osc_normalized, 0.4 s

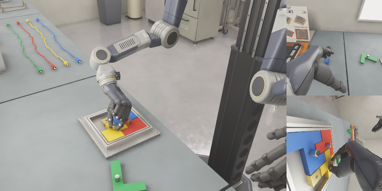R 514 -39 45, 49 31 -81, -51 86 2, 4, tips 16 33 124, 16 58 125, 7 45 63, -10 43 56, -22 41 51. L 409 409 246, 16 -57 -81, -94 -34 5, 96, tips 15 12 123, 21 -106 124, 4 -106 125, -13 -107 122, -28 -104 102. Base. Camera 828 600 644, -46 -69 -56, -84 55 1

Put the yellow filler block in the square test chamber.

[0.005, 0.001, -0.011, 0.000, 0.000, 0.000, 1.00, 0.000, 0.000, 0.000, 0.000, 0.000, 0.000, 0.000, 0.000, 0.000, 0.000, 0.000, 0.000, 0.000, 0.000, 0.000, 0.000, 0.000, 0.000, 0.000, 0.000, 0.000, -1.00, 0.000, 0.000, 0.000, -0.006, 0.000, 0.000, 0.000, 0.043, 0.000, 0.000, 0.013, 0.000, 0.000, 0.000, 0.000, 0.000, 0.000, 0.000]
